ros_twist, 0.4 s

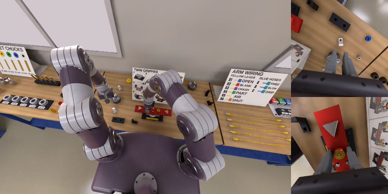R 393 45 87, 1 0 -100, 100 -8 1, 42. L 371 329 182, 0 0 -100, -36 93 0, 19. Base. Head 8 57. Camera 12 12 860, 53 8 -84, 14 -99 0

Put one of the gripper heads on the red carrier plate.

right_twist: {linear: {x: 0.000, y: -0.001, z: 0.016}, angular: {x: 0.00, y: 0.00, z: 0.00}}
right_gripper: {position: 0.040}
left_twist: {linear: {x: 0.020, y: 0.005, z: 0.000}, angular: {x: 0.00, y: 0.00, z: 0.07}}
left_gripper: {position: 0.059}
cmd_vel: {linear: {x: 0.000, y: 0.000}, angular: {z: 0.000}}
head: {pan: 0.00, tilt: 0.00}
